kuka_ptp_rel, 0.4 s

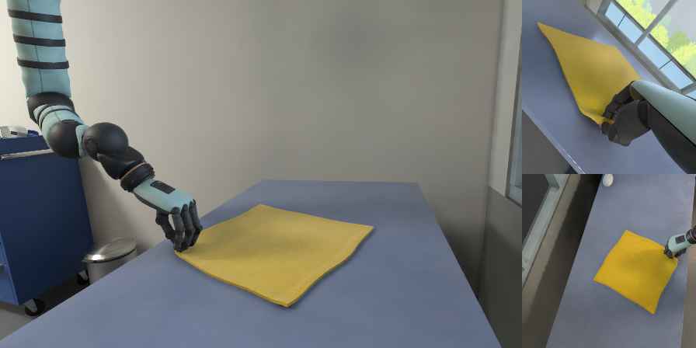R joints 28 -27 108 -37 -47 -8, 274 6 757, 0 0 -100, 97 26 0, 5, tips 16 40 122, 21 58 124, 5 60 124, -12 58 122, -31 59 110. Torso joints 353. Base. Camera 642 -439 993, -37 91 -19, 93 37 -7

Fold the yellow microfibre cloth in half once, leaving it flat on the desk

PTP_REL {A1 -3.22, A2 0.24, A3 8.46, A4 1.43, A5 -6.70, A6 8.53}
GRIP(0.0)
SET_thumb({thumb_x 0.8, thumb_y 2.0, thumb_z 0.2})
SET_middle({middle_x 0.0, middle_y -0.9, middle_z -0.1})
SET_ring({ring_x 0.4, ring_y -1.6, ring_z 0.0})
SET_little({little_x 0.1, little_y -1.5, little_z 0.0})
